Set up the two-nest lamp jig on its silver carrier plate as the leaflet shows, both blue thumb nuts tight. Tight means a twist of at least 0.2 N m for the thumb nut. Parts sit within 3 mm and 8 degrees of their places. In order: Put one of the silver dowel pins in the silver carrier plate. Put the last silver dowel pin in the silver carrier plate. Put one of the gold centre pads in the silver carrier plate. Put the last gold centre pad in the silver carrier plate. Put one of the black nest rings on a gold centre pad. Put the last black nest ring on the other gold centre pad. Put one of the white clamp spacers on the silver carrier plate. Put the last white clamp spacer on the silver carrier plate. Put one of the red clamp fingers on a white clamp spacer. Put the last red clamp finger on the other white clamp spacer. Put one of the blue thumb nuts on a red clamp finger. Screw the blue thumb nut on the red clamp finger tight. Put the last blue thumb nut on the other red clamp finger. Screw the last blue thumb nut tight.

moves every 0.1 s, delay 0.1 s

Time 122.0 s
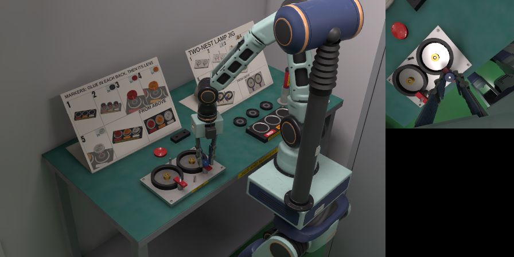C536 R514772574499600499600501507026e574637570

R500500501500559500500
R500500501500559500500
R500500501500559500500
R500500501500557500500
R500500501500558500500
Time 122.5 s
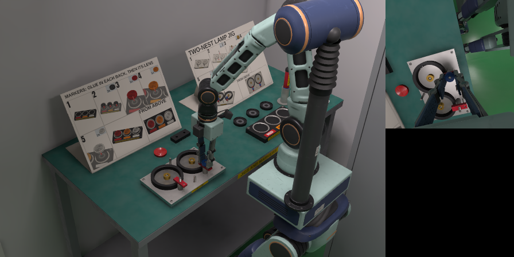C536 R514772574499600500551501414026e573637567

R500500501500559500500
R500500501500558500500
R500500501500559500500
R500500501500558500500
R500500501500557500500
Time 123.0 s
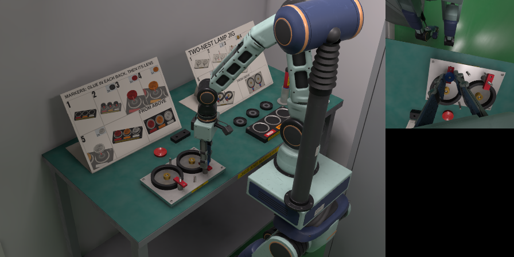C536 R514772574500600501445501416026e572637565

R500500501500558500500
R500500501500559500500
R500500501500558500500
R500500501500557500500
R500500501500558500500
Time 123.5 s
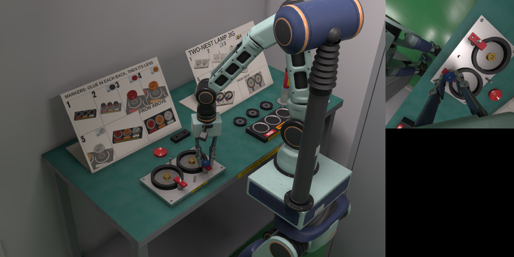C536 R514773574501600500401501510026e571637564

R500500501500559500500
R500500501500559500500
R500500501500559500500
R500500501500558500500
R500500501500546500500
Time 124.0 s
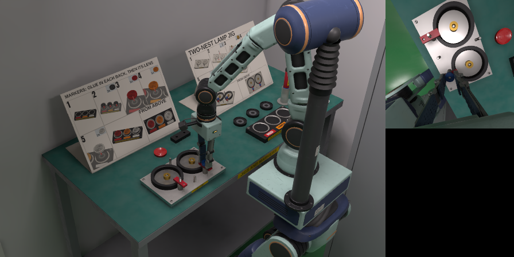C536 R514773574500600499464501593026e571637563

R499500501500525500500
R499500501500512500500
R499500501500509500500
R499501501500509500500
R499501501500508500500
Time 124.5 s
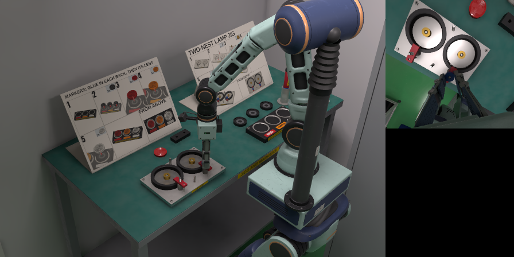C536 R514773574500600499503501600025e571637563

R499501501500508500500e498500493
R499501500500509500500e497500488
R499501500500509500500e497500486
R500501500500509500500e496500487
R500501500500509500500e496500487
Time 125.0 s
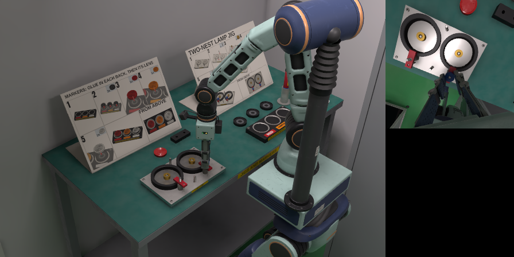C536 R514773574500600499517501599026e570637557

R500501500500509500500e496501487
R500501500500508500500e496502486
R500501500500508500500e495502486
R500501500500508500500e495502486
R500501500500507500500
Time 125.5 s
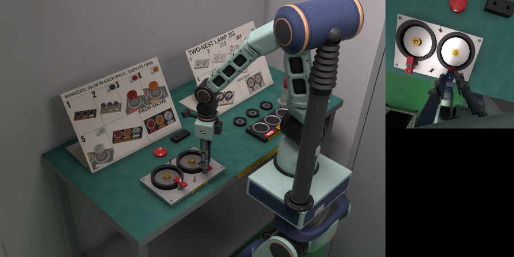C536 R514773574500600499531501595026e568637550

hold
hold
R500501500500500499511
hold
hold
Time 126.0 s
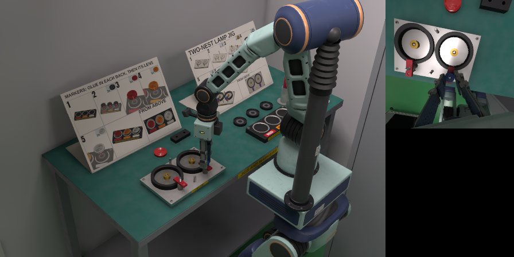C536 R514773574500600499535501594031e567638549

hold
R500500500500497500500
R500500500500481500500
R500500500500464501500
R500499500500456501500
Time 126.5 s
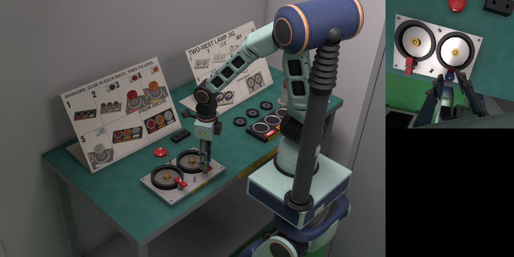C536 R514773574501600499517501599037e568638551

R500500499500453500500
R500500499500454500500
R500500500500458500478
R500500500500473500500
hold
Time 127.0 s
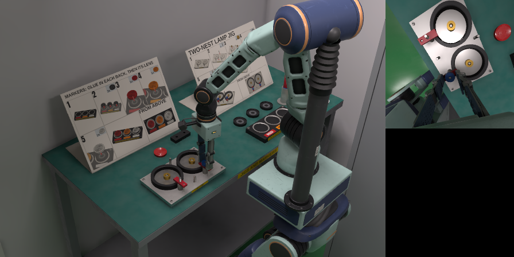C536 R514773574501600500440501580031e568637553

hold
R500500500
hold
R500500500500503500500
R500500500500520500500
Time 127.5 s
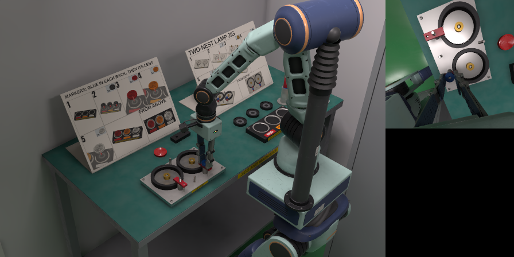C536 R514773574501600500437501578025e568637553

R500500500499538500500e499501494
R500499500499545500500
R500499500500546499500
R500499500500547499500
R500499500500544499500
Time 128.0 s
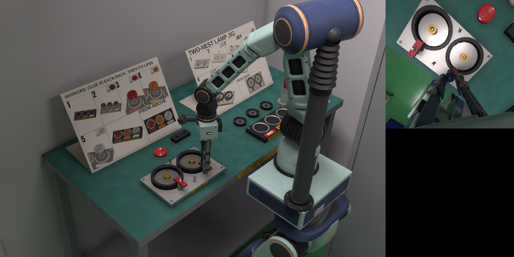C536 R514773574500600499503501600025e568638550

R500499500500528500500e498501493
hold
hold
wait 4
R500499500499501500500
hold
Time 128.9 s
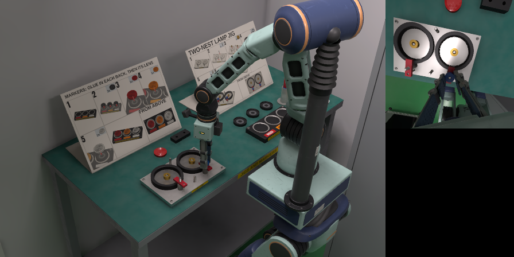C536 R514773574500600499535501594025e567638548

hold
R500499500500501500512
hold
hold
hold
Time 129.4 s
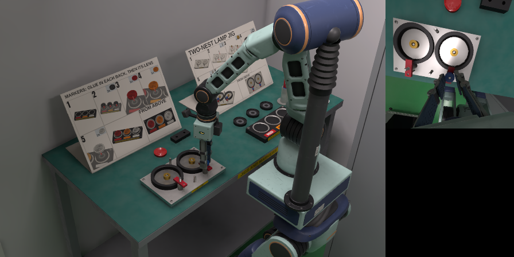C536 R514773574500600499536501593037e567638548

R500500499500499500500
R500498499500493500500
R500496500500485500500
R500494501500478500500
R500492500500474500500
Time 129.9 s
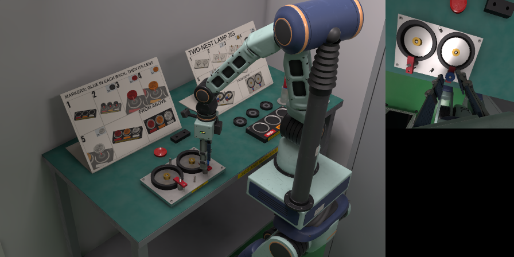C536 R514771574500600499520501598037e569637550

R497488501500476501500
R492482502500479502500
R482469503499478504500
R474457504498476505500
R470449506498473505500
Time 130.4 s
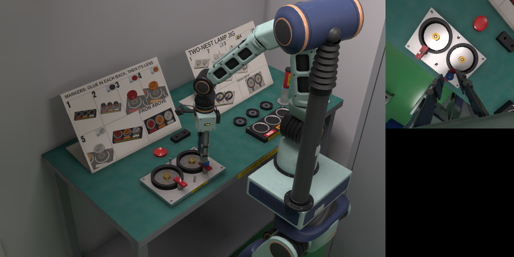C536 R508759575496600498475501597037e579636557

R469446507498470506500
R469445509497468505500
R469444513496467505500
R470445516495465504500
R474447520496463503500
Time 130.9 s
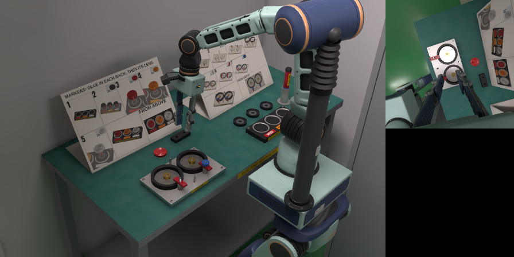C536 R492729580490599488425500567037e576636557

R477450526497462502500
R483457531498462500500e445516495
R491467537499464500500
R499477542501466500500
R510490550504468500500
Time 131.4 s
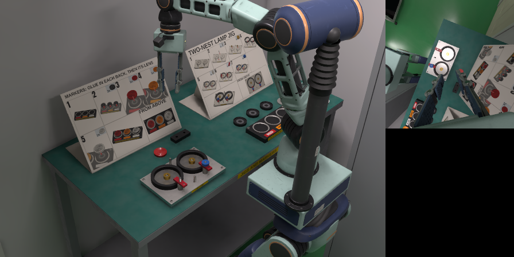C536 R483706597500598481400500503037e552643557

R516500555507469501503
R517508560508467503500
R514513562507464504500
R508518561506461504500
R503522560506459504500
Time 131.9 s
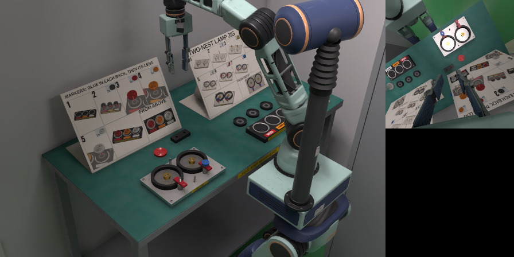C536 R491708628504600494418500442040e547646568

R498524556505458504500
R493526553503458504500e484516529
R488528551502457504500e483520534
R485530548501457504500e485524538
R484531545501458504500e487529541
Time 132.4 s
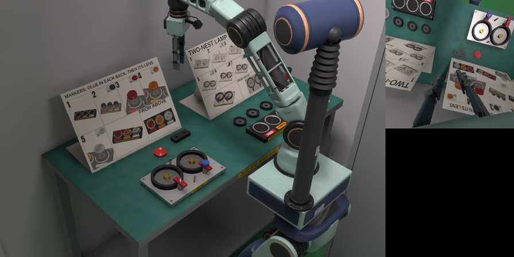C536 R488721657499600500485500401040e539656587

R482534544501458504500e487535544
R481536539500460504500
R483537534500465503503
R487533526500473502500
R491528518500481502500
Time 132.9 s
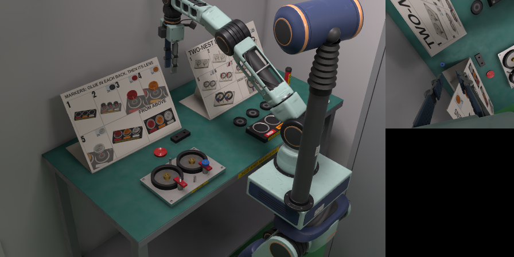C536 R480740678495600496555499416042e533678610

R493524512500485502500
R494522510500488502500
R494523509500489502500
R495524508500490501500
R496524506500492501500
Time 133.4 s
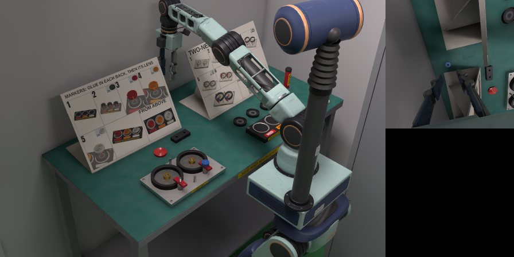C536 R477753684494600494575500434043e532691618

R497524504500494501500
R497524503499495501500
R497524502499495501500
R498525500
R499524497500498500500
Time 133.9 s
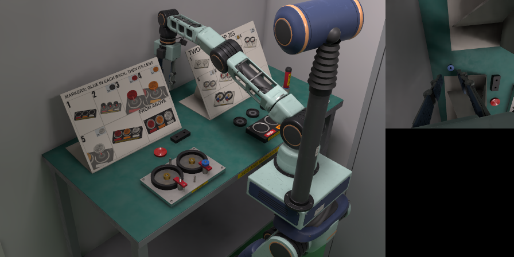C536 R475766686494599492582500443043e531697620

R499524496
R500524497
R500520496500501501500
R500516496
R500509498
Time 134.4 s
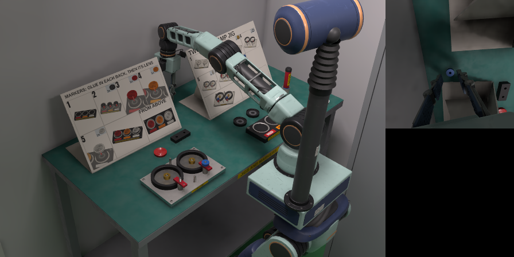C536 R475779684493599492582501443043e530696618

hold
hold
hold
R500506499499501500500
R499513499499503499500
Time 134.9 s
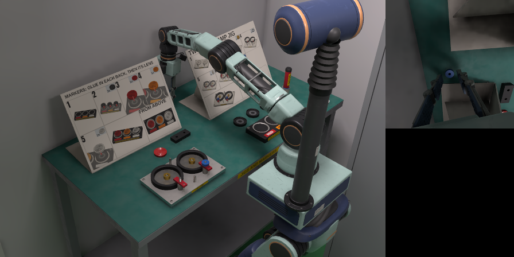C536 R475781683493599491582501442043e530696619

R499515500
R499512499500501500500
R500507499
hold
hold
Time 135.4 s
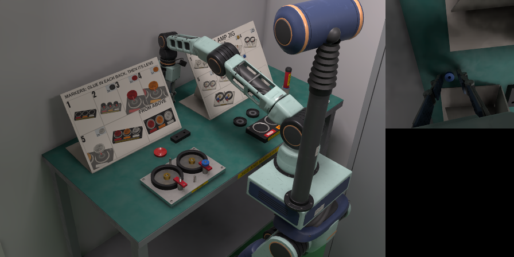C536 R475786683494599491580500441043e529699619

R500500500500500500471
R500500500
hold
hold
hold
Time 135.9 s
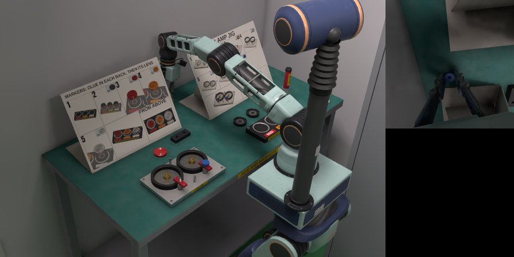C536 R475786683494599491580500441026e529699619

hold
hold
hold
R501492502501502499500
R501483503501503499500
R502478504502504499500
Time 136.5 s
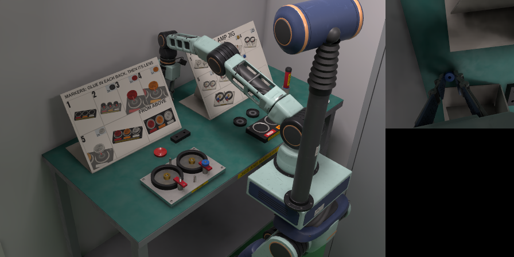C536 R475783684494600492579500439026e529698619

R503478505502505498500
R502477505502505498500
R503477505502505498500
R504477504502504498500
R503476504501504498500
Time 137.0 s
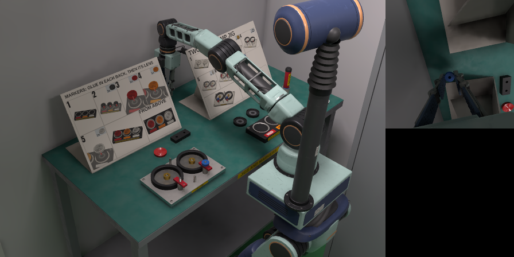C536 R477770686497600497573500432026e530694617

R503476502501504498500
R504477501501504498500
R504476500501504499500
R504477500501503499500
R505477498501503499500
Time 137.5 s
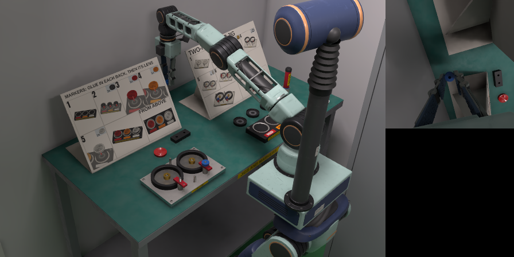C536 R478757687499600499568500427026e531691617

R505477496e499489493
R505477494500501499500
R505478493500501499500
R506477489
R507473484499499501500
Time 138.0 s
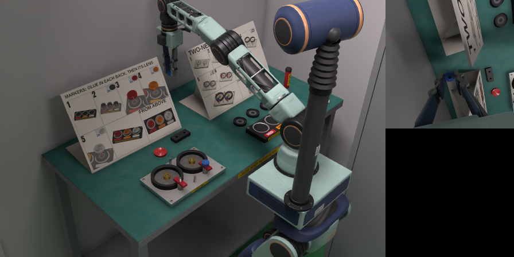C536 R481744683500600500566500425026e532682612

R510470473498496502500
R512470462496492503500
R514474451494488505500
R514480444492485506500
R514486439491482505500
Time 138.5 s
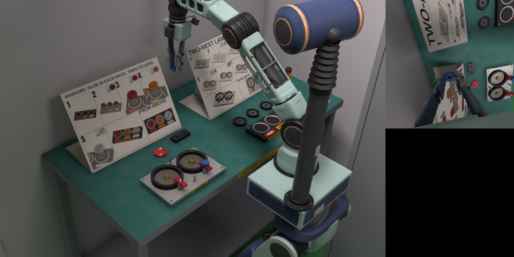C536 R488730662492599491578500437026e543658595

R513492437491479505500
R511497437492477503500
R509500437493476502500
R508504437494474501500e514486476
R507507438495472500500
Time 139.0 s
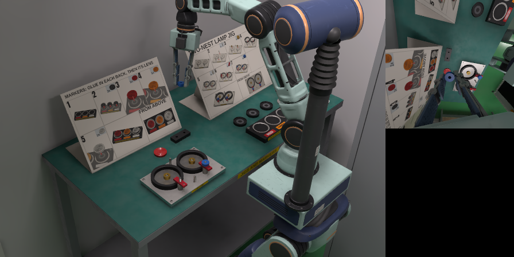C536 R494729627493597475597501476026e556644579

R504511438497469499500
R503514438500468499500
R501517440502467500500
R500519441503466501500
R498522443504465502500
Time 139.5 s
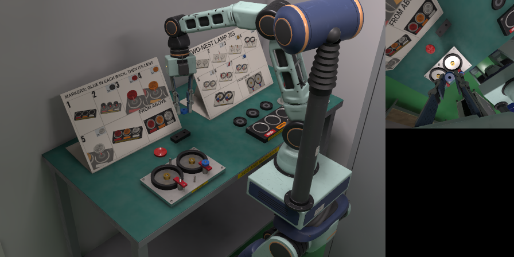C536 R495737593509597478593500537026e561640568

R497524444504464503500
R496527444504463504500
R495529446504462505500
R496530449503461506500
R497532452502461506500
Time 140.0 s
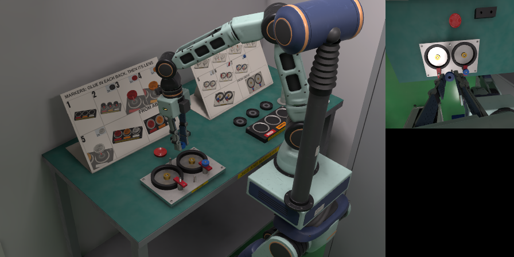C536 R492753563512599495545499589026e560640561

R498531464500464504500
R499530476499468502500
R500524490499477500500e486506509
R501516500500486499500e489506518
R500507504e494503514
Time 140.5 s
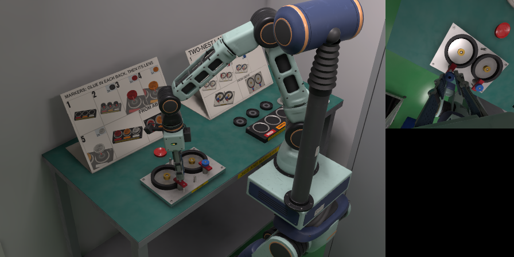C536 R492767552511599501495499600026e553643563

R500502502499498500500
hold
hold
R499502501500501500500
R499505501
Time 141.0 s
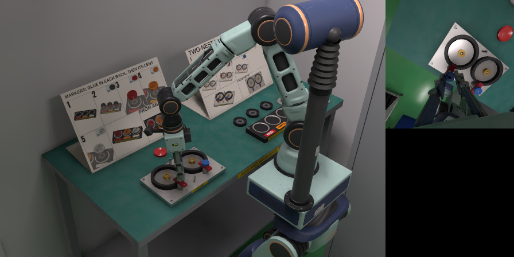C536 R492768553511599500494500600026e552643564

R499507501
R500507500
R500506500
R500506500
R500504500
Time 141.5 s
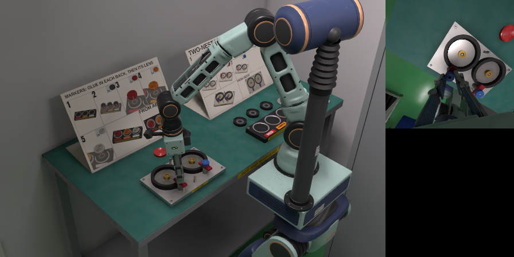C536 R492771553511599500494500600026e550644565

hold
hold
R499501500500500500516
hold
hold
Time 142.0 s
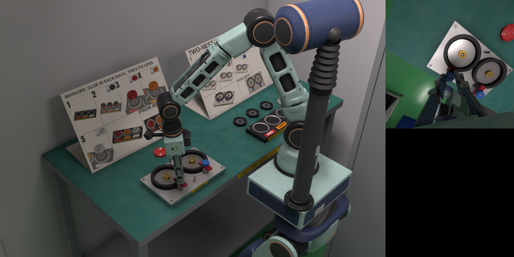C536 R492772553511599500494500600032e549644565

hold
hold
hold
R501499500500498502500
R501499500500494505500e510496507
R501499500500491507500e513496514
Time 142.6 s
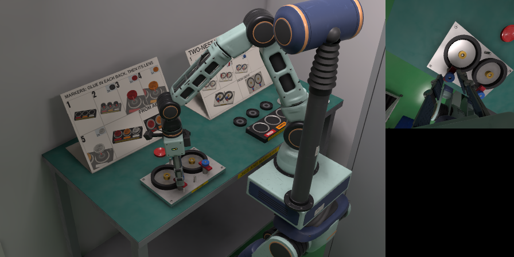C536 R492772553509600501492500600042e551644566

R501499501499490507500e514496516
R501499500499493506473e511497511
R501500499500497503500
hold
hold
